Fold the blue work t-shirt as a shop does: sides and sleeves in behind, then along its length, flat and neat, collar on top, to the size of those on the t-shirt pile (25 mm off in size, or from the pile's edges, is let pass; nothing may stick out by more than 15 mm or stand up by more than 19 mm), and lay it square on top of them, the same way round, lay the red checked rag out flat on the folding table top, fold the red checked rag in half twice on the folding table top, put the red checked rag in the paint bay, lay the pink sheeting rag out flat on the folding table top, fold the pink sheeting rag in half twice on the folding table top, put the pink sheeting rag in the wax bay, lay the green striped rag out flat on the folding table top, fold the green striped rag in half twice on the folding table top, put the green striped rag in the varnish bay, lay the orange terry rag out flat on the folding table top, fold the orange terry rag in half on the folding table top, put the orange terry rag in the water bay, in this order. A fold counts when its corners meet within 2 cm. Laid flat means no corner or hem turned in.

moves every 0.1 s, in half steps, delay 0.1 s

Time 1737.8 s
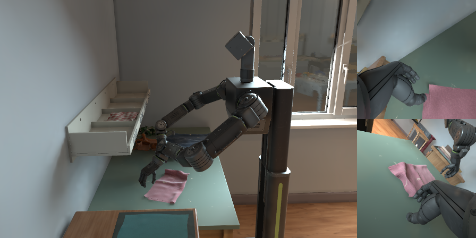C518 R476702678500600500514500401036t513515605i518563605m503564605r490564603l476566592e529625730 L457696600500600500592500539035t512485604i518437605m503437605r490436603l477434592e519637545

hold
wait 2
R503498499 L505500498500504500500t500506500i500494500m500494500r500494500l501496500
L508500497500508500500t500512500i500488500m500488500r500489500l500489500
L514502498500516500500r500489500l500489499
L519502498500522500500i500493500
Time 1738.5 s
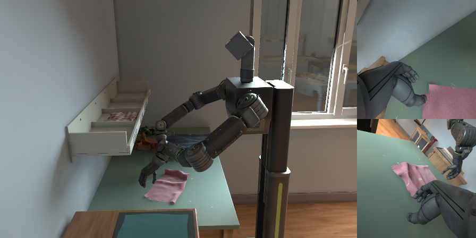C518 R476702679499600500515500401036t513515605i518563605m503564605r490564603l476566592e529625729 L458697600500600500594500535054t512494604i518427605m503427605r490427603l477424591e519637544

L525506498501528498500
L528510497501532498500
L532516497501536498500t500501500
L534518494500538500500
L534522494502538501500
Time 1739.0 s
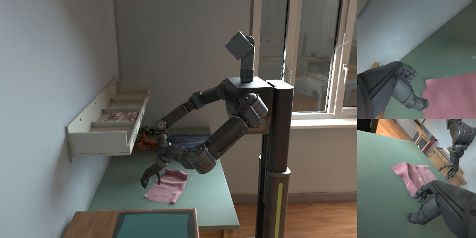C518 R476702679499600500515500401036t513515605i518563605m503564605r490564603l476566592e529625729 L463699600500600500599500515060t512497604i518425605m503425605r490424603l477425592e522637538

L534524494502538501500e513492467
L534528494503538499500
L536532495501538498500
L534536494500534500500
L532538493500532500500
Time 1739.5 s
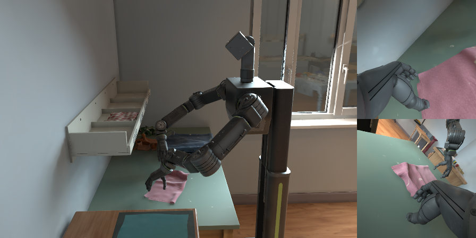C518 R476702679499600500515500401036t513515605i518563605m503564605r490564603l476566592e529625730 L469704599500600500599500488060t512497604i518425605m503425605r490424603l477425592e525636531

L528538493500526500500
L523534493500522500500
L518528495500516500500
L513520495
L508512497500506500500
